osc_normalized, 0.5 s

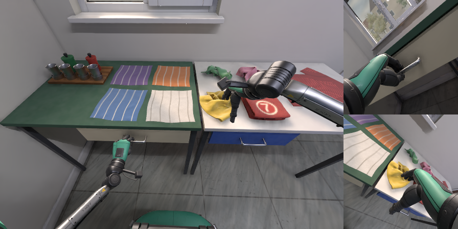R 496 -199 942, 0 0 -100, 100 0 0, 96, tips 15 -12 123, 21 106 124, 4 106 125, -13 107 122, -28 104 102. L 476 233 683, 70 1 -71, -71 -1 -70, 0, tips 15 -45 123, 24 -57 125, 6 -56 124, -10 -40 64, -21 -39 58. Base. Camera 131 3 1309, 66 3 -75, 4 -100 0

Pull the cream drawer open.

[0.000, 0.000, 0.000, 0.000, 0.000, 0.000, -1.00, 0.000, 0.000, 0.000, 0.000, 0.000, 0.000, 0.000, 0.000, 0.000, 0.000, 0.000, 0.000, 0.000, 0.000, 0.000, 0.000, 0.000, 0.000, 0.000, 0.000, 0.000, 1.00, 0.006, -0.024, -0.011, -0.003, 0.015, -0.007, -0.001, 0.009, -0.003, 0.001, 0.002, -0.028, 0.003, -0.004, -0.028, 0.000, 0.000, 0.000]
